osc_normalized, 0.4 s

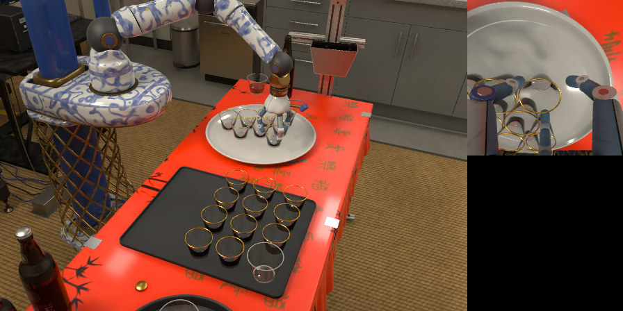R 576 182 67, 0 0 -100, -50 -86 0, 76, tips 0 -45 147, 40 23 147, -40 23 147. Base. Camera 913 -1038 865, -30 75 -58, 92 38 1

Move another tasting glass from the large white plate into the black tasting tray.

[0.003, -0.003, -0.019, -0.001, 0.002, -0.005, 0.13, 0.000, -0.003, 0.001, -0.083, -0.045, 0.001, -0.017, 0.009, 0.001, 0.000, 0.000, 0.000]
